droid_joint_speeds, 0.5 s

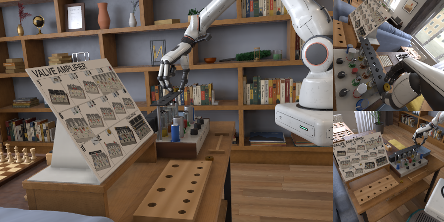R joints 55 24 96 26 64 -113, 502 -403 994, 0 -2 -100, 96 27 -1, 36, tips 21 38 177, 34 95 178, 9 96 178, -14 57 94, -31 55 84. Torso joints 533. Base. Camera 700 1028 1178, -10 -97 -20, -99 12 -6

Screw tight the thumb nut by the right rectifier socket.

[-0.06, 0.52, -0.82, -0.82, 1.28, -1.30, 0.73, 0.000, 0.000, 0.000, 0.000, 0.000, 0.000, 0.000, 0.000, 0.000, 0.000, 0.000, 0.000, 0.000, 0.000, 0.000, 0.000, 0.000, 0.000, 0.000]
